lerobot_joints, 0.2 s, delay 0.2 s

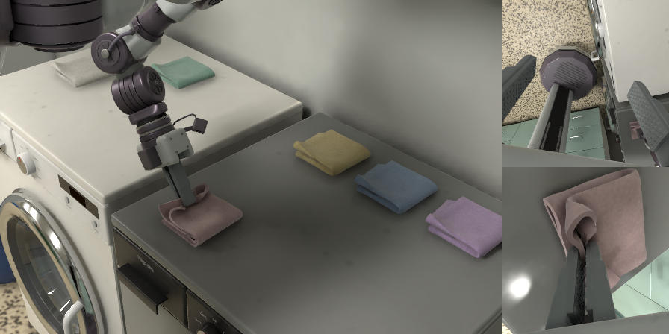R joints 82 26 -132 102 -77 1 30, 317 -315 16, -40 -41 -82, -57 -59 57, 5. L joints 124 18 -118 86 -76 33 170, 552 138 352, 0 0 -100, 27 -96 0, 104. Torso joints 840. Camera -601 -439 738, 82 1 -57, 3 -100 2
{"right_j1.pos": 81.8, "right_j2.pos": 26.2, "right_j3.pos": -131.9, "right_j4.pos": 101.7, "right_j5.pos": -77.0, "right_j6.pos": 0.9, "right_j7.pos": 29.8, "right_grip.pos": 5, "left_j1.pos": 124.0, "left_j2.pos": 17.7, "left_j3.pos": -117.8, "left_j4.pos": 85.8, "left_j5.pos": -76.2, "left_j6.pos": 33.0, "left_j7.pos": 170.1, "left_grip.pos": 100, "t1.pos": 840.3}

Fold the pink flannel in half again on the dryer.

{"right_j1.pos": 82.4, "right_j2.pos": 27.0, "right_j3.pos": -131.8, "right_j4.pos": 103.0, "right_j5.pos": -77.4, "right_j6.pos": 0.8, "right_j7.pos": 30.3, "right_grip.pos": 25, "left_j1.pos": 124.0, "left_j2.pos": 17.8, "left_j3.pos": -117.8, "left_j4.pos": 85.9, "left_j5.pos": -76.2, "left_j6.pos": 33.0, "left_j7.pos": 170.1, "left_grip.pos": 100, "t1.pos": 840.3}
